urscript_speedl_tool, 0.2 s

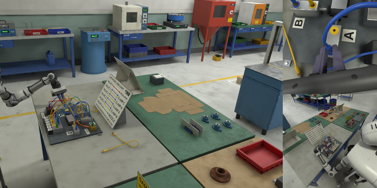R -570 917 1727, 47 78 -42, -66 0 -75, 13. Base. Camera 1003, 2 43 90, 100 -5 0

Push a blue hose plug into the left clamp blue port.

speedl(in_tool([-0.010, -0.003, 0.015, 0.00, 0.00, 0.00]), a=5)
rq_move(255)
set_base([0.000, 0.000, 0.00])
